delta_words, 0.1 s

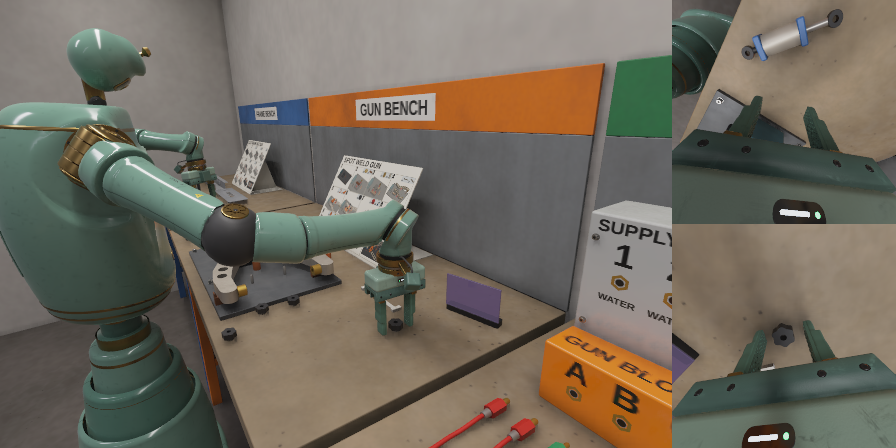R 94 422 647, 0 100 0, -91 0 -42, 52. L -489 303 1296, 11 99 -7, 56 0 83, 59. Base. Camera 1287, -2 30 95, 100 6 0

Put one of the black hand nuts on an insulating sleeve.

R up 1 close 40 L right 0 B500500500
